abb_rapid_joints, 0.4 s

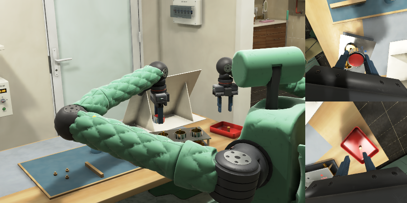R joints 117 97 -96 133 -78 107 84, 450 -520 121, 0 0 -100, -71 -71 0, 40. L joints 100 13 -82 106 102 -97 142, 598 -174 152, 0 0 -100, 73 -68 0, 46. Torso joints 504. Camera -335 1214 737, 55 -79 -29, -83 -56 -3
T_ROB_R: MoveAbsJ [117.3,96.6,-96.0,133.3,-77.9,107.2,83.8], vmax, fine, tool0;
T_ROB_R: g_MoveTo 39.8;
T_ROB_L: MoveAbsJ [100.2,12.8,-81.5,106.2,102.4,-97.2,142.1], vmax, fine, tool0;
T_ROB_L: g_MoveTo 46.1;
Set_torso [503.9];

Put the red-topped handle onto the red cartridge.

T_ROB_R: MoveAbsJ [117.1,96.7,-96.2,133.5,-78.1,106.9,83.7], vmax, fine, tool0;
T_ROB_L: MoveAbsJ [100.9,7.1,-81.3,107.9,103.3,-95.8,149.6], vmax, fine, tool0;
T_ROB_L: g_MoveTo 36.1;
Set_torso [507.3];
